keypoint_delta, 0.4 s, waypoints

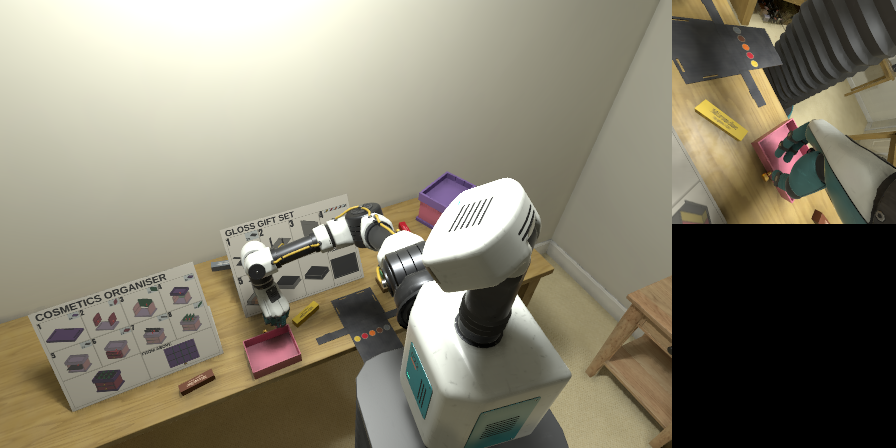R -206 1102 753, -27 96 7, 70 24 -68, 17, tips 15 30 124, 24 62 126, 6 63 125, -10 40 67, -22 39 59. Base. Camera 1981, -1 69 72, 100 2 0

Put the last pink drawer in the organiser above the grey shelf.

R481511510518510471500492445t500500500r500500500l500500500 B500500500
